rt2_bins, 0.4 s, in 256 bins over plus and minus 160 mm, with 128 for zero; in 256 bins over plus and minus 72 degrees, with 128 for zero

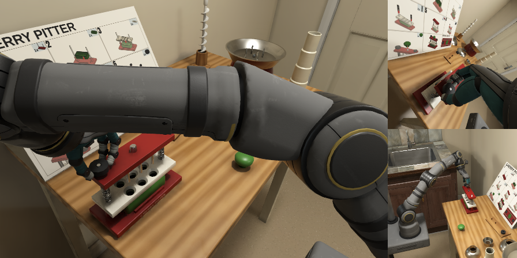R 511 161 149, 0 0 -100, 22 -98 0, 25, tips 13 21 105, 20 58 106, 6 59 106. Base. Camera 230 303 456, 45 -64 -62, -79 -61 5

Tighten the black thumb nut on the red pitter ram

0 128 128 129 128 128 205 108 128 119 128 128 136 128 128 136 127 128 128 128
